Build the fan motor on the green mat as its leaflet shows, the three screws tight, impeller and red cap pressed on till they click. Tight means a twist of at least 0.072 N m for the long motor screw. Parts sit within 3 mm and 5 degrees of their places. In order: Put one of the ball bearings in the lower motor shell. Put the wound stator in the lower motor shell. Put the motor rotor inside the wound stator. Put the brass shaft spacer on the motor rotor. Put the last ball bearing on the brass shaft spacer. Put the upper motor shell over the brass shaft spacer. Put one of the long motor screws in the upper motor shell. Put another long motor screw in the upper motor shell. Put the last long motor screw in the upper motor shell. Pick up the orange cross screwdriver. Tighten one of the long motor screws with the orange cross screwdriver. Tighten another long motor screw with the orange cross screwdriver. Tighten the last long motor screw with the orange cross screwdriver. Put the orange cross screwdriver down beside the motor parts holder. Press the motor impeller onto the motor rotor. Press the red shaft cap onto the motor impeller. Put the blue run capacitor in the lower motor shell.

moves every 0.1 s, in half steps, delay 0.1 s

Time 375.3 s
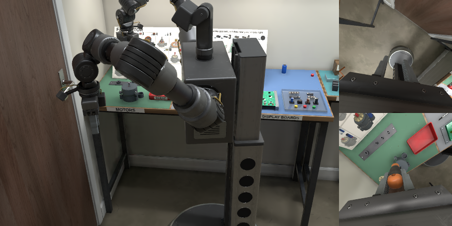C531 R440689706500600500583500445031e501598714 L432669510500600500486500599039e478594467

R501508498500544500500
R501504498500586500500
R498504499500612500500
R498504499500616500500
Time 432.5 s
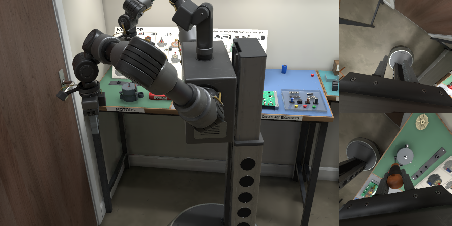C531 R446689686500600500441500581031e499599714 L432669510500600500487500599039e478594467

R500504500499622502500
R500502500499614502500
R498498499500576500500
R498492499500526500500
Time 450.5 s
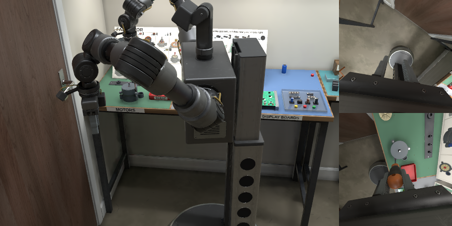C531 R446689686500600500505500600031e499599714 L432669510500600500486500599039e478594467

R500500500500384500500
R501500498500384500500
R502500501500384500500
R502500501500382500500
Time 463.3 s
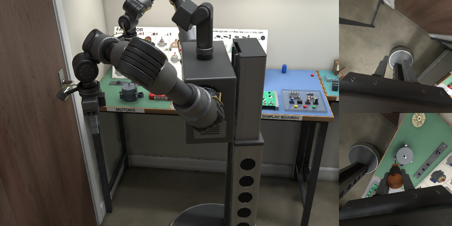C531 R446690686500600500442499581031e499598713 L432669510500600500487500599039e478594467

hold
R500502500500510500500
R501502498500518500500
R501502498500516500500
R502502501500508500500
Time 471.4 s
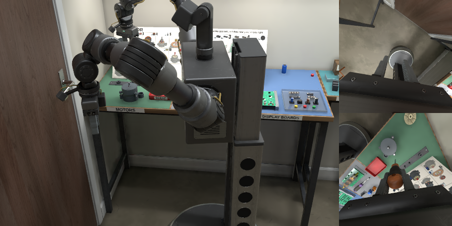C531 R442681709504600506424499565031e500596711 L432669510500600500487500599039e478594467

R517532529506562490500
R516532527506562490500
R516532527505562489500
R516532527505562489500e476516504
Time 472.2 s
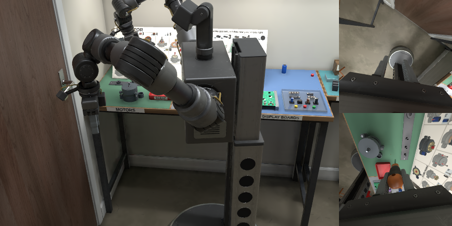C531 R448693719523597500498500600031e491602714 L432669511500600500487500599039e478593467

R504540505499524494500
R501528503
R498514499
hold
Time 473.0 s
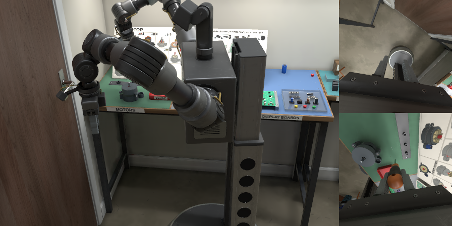C531 R449702720526596495518500598031e488608718 L432669510500600500487500599039e478594466

hold
hold
hold
R504504500500498500507
R507510500
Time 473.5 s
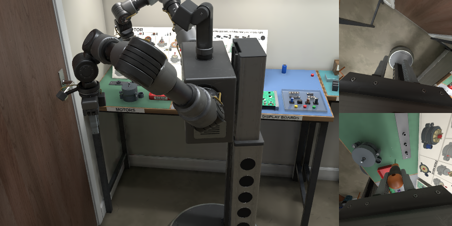C531 R449702720526596495518500598031e488608718 L432669511500600500487500599039e478594467

R506512499500498500500
R501510498
R486510501500498507500
R469514504503500514500
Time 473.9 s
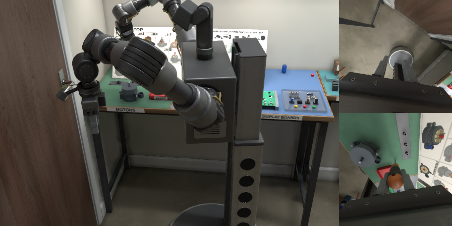C531 R449704720526596496517500598032e488609718 L432669511500600500487500599039e478594467

R453524508504500521500
R444532510505500526500
R440542513504500531500
R438548513504500531500
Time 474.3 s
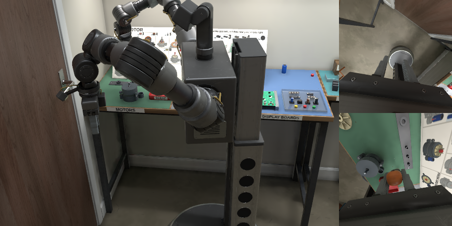C531 R440708721513599498517500599032e488612721 L432669510500600500486500599039e478594466

R438554513504500524500
R439560512
R447566510
R454568509
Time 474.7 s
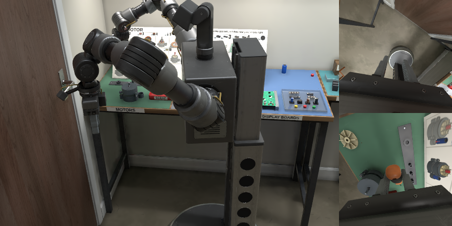C531 R428719724501600500517500599032e485619723 L433669511500600500487500599039e478594466

R464566508
R472564507
R482558503
R487550502
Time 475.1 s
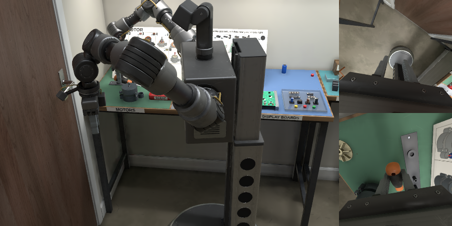C531 R422732725501600500517500599032e475627722 L432669511500600500487500599039e478594466

R492538502
R493528500
R497520501
R497514501
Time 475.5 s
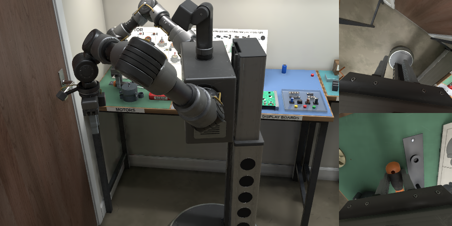C531 R420740725500600500517500599032e471632721 L432669511500600500487500599039e478594466

R500508500
hold
hold
R500502500500502500514
R500502500500502500512
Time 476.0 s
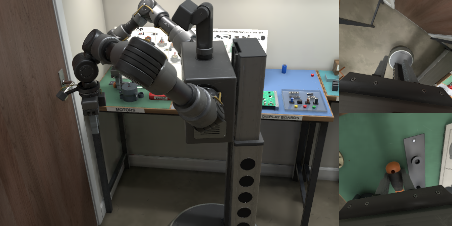C531 R420741726500600501517499599032e470633721 L432669511500600500487500599039e478594466

hold
hold
hold
hold
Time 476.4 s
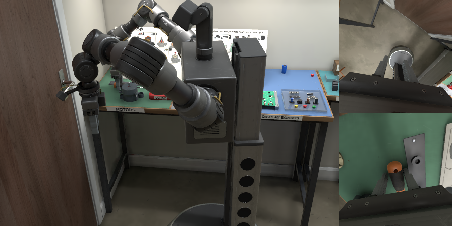C531 R420741726500600501517499598044e470633721 L432669511500600500487500599039e478594466

hold
hold
R500486500
R500470500
R500448500
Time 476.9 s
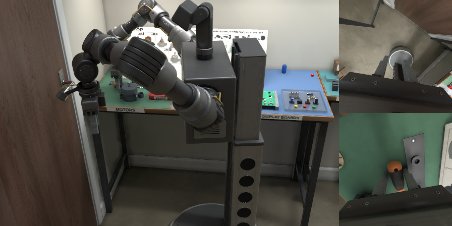C531 R420740726500600501518499598044e470633721 L432669511500600500487500599039e478594467

R499438494
R482440472499498502500
R461456445501500503500
R442478427500500504500
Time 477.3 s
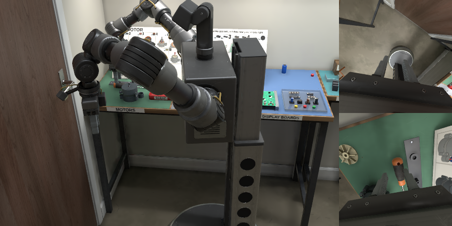C531 R418729722499600500517500599044e473627720 L433669511500600500487500599039e478594467

R437494419501500506500
R436502413
R437504412500500504500
R439510416499500506500
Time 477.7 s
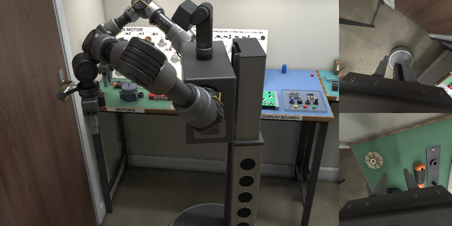C531 R405727706496600501517500599044e464624712 L432669511500600500487500599039e478594467

R445518429500500507500
R465524455
R484524481
R498516496
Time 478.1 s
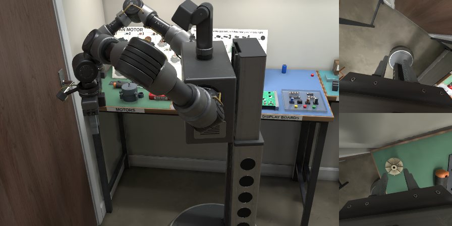C531 R396731694493600502517500598044e454627704 L432669510500600500487500599039e478594467

hold
hold
hold
hold
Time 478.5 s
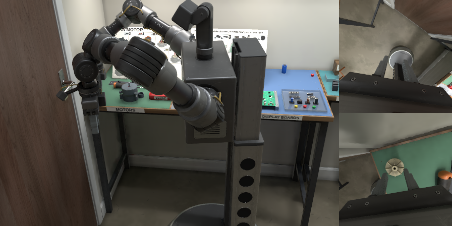C531 R396732694493600501517500599044e453628704 L432669511500600500487500599039e478594467

R499500502
hold
R500500500500500500534
hold
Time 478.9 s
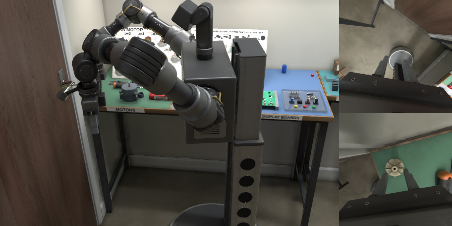C531 R396732694493600501517500599044e453628704 L432669511500600500487500599039e478594466

hold
hold
hold
hold
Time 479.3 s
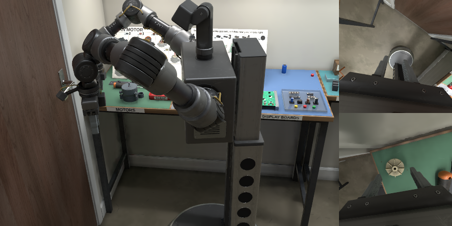C531 R396732694493600501517500599078e453628704 L432669510500600500487500599039e478594466

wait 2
R496518500
R491536499
R491544499
R493536500
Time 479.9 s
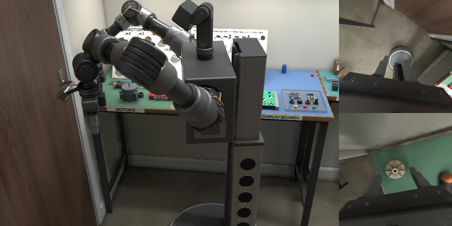C531 R395737694493600501517500599078e451630703 L433669510500600500487500599039e478594466

R498524499
R501514498500500500500
hold
hold
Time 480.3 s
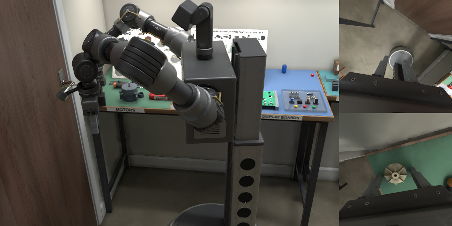C531 R394741694493600501517500598078e449634702 L432669511500600500487500599039e478594466

R500500500
hold
hold
R500500500500500500473
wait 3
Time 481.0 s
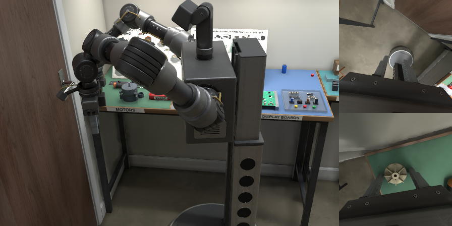C531 R394741694493600501517500598065e449634702 L432669511500600500487500599039e478594466

hold
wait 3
R501482498
R504462498
R519430495
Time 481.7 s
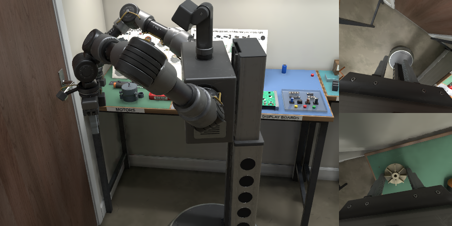C531 R394741694493600501517500599058e450634702 L432669511500600500487500599039e478594467

R540414496
R566414496500502500500
R590432499
R602446499
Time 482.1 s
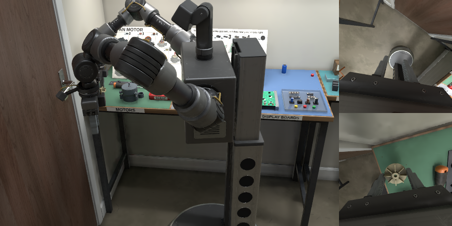C531 R401726693492600501518500598058e458623706 L432669510500600500487500599039e478594467

R603454500
R603456500
R605458501
R598470502499502497500
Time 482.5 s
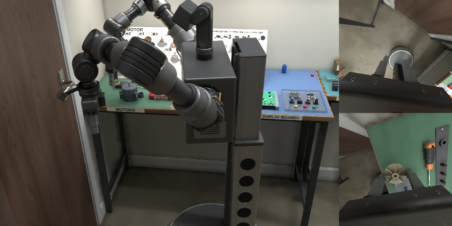C531 R421716693492600501518500598058e475616716 L432669511500600500487500599039e478594467

R585484503
R552504504
R524516503
R506518501501500498500
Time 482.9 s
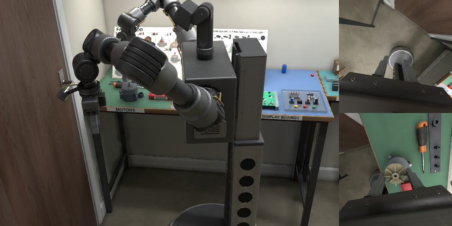C531 R437712693492600501519500598058e488616723 L433669511500600500487500599039e478594466

R502512501
R501506503
hold
R501502503
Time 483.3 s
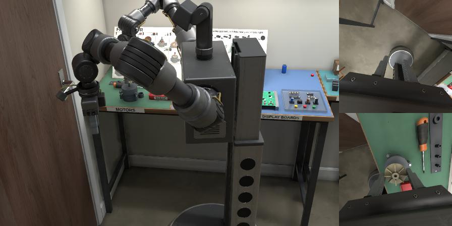C531 R437715693493600501519500598058e488617723 L432669510500600500486500599039e478594466

R499502502
hold
hold
hold
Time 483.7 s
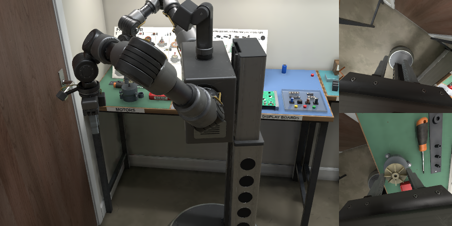C531 R437715694493600501519500598058e488617724 L432669511500600500487500599039e478594467

R499506502
R498512503
R498520503
R497522501
R497522501
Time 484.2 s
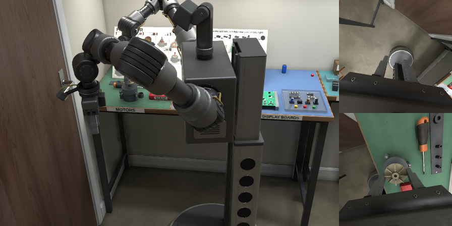C531 R437717694493600501519500598058e487618724 L432669511500600500487500599039e478594467

R498522499
R498518499
R500516500
R500510500
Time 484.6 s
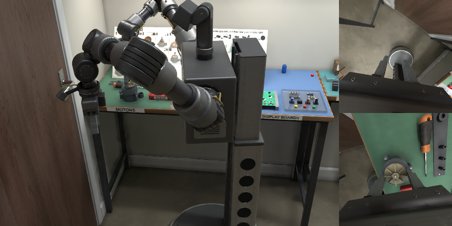C531 R437722694493600501519500598058e485621724 L432669511500600500487500599039e478594466

R500508500
R499508502
R499508502
R499506502
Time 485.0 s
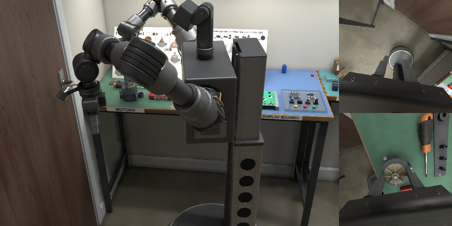C531 R437722694493600502519499598058e484621724 L433669510500600500487500599039e478594466

R500502500
R500500500
R500496500
hold
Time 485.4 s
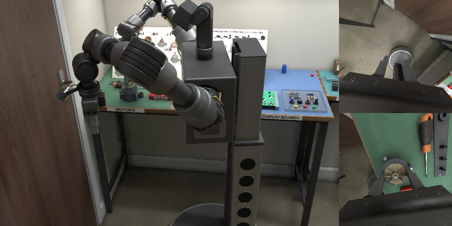C531 R437722694493600501519500598058e484621724 L432669511500600500487500599039e478594466

hold
R500496500500500500514
R500496500500500500511
hold
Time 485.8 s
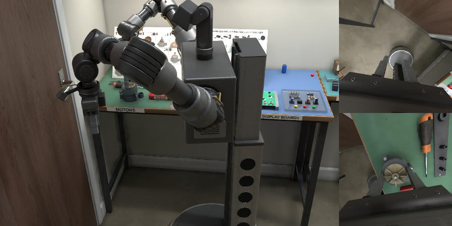C531 R437722694493600501519500598069e485621724 L432669511500600500486500599039e478594467

hold
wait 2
R500486500
R500468500
R504444505500502500500
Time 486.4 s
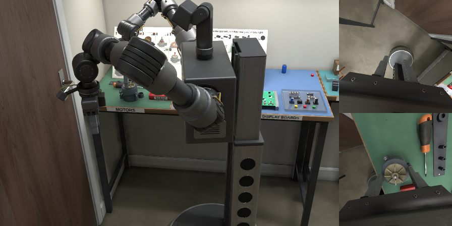C531 R437720695493600501519500598069e485620724 L432669511500600500487500599039e478594467

R510430514501504498500
R523426535499508497500
R534430559499510494500
R544440574499512494500e577490517
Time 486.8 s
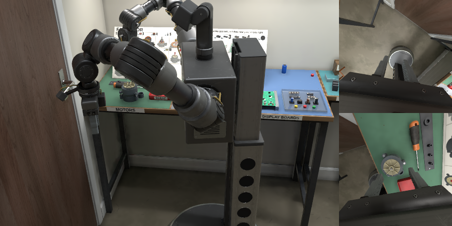C531 R440707699494600501522500598069e493615724 L432669510500600500487500599039e478594467

R545444579499512494500e572474502
R547446576499512494500e566460489
R546448573500512493500e558456482
R536474555500510496500e540476489
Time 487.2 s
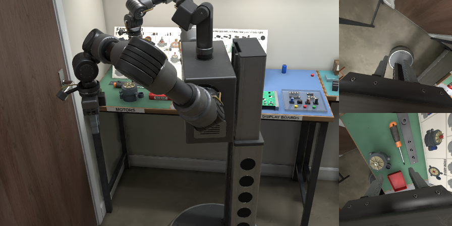C531 R449696714498600500530501595069e508611726 L432669511500600500487500599039e478594466

R524502538502506497500e519498500
R512514519
hold
hold
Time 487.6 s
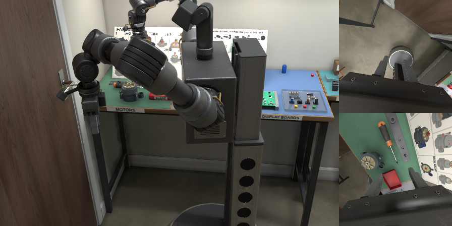C531 R453695721500600500533500594069e513609725 L432669511500600500486500599039e478594466

hold
hold
hold
B500500498
